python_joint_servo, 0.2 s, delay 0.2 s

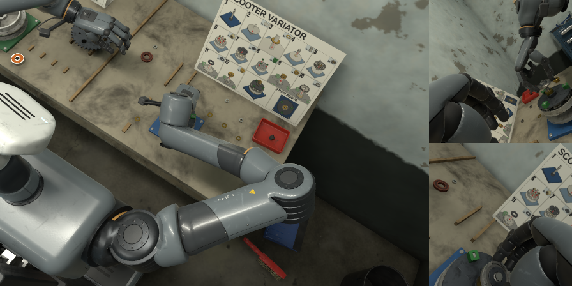R joints 94 65 -109 134 37 -58 100, 495 -58 130, 0 0 -100, 98 18 0, 34, tips 16 20 123, 26 72 124, 6 70 125, -13 42 56. L joints 23 82 -25 111 145 -46 -70, 519 190 186, 16 -51 -84, -25 81 -54, 31, tips 17 -23 123, 26 -70 124, 6 -71 125, -15 -71 121. Torso joints 661. Base. Camera 23 -277 1106, 41 7 -91, 52 -84 17
right.servo_j([1.633, 1.130, -1.908, 2.345, 0.652, -1.017, 1.745])
right.gripper.move(0.034)
right.move_thumb(0.016, 0.020, 0.123)
right.move_index(0.026, 0.072, 0.124)
right.move_middle(0.006, 0.070, 0.125)
right.move_ring(-0.013, 0.042, 0.056)
left.servo_j([0.408, 1.439, -0.444, 1.936, 2.534, -0.794, -1.220])
left.gripper.move(0.031)
left.move_thumb(0.017, -0.023, 0.123)
left.move_index(0.026, -0.070, 0.124)
left.move_middle(0.006, -0.071, 0.125)
left.move_ring(-0.015, -0.071, 0.121)
torso.move(0.661)
base.move(0.000, 0.000, 0.000)

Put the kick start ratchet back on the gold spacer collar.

right.servo_j([1.627, 1.127, -1.909, 2.342, 0.644, -1.016, 1.748])
right.gripper.move(0.020)
right.move_thumb(0.017, 0.031, 0.122)
right.move_index(0.026, 0.068, 0.124)
right.move_middle(0.006, 0.065, 0.124)
right.move_ring(-0.013, 0.041, 0.057)
left.move_thumb(0.017, -0.023, 0.124)
left.move_middle(0.006, -0.070, 0.125)
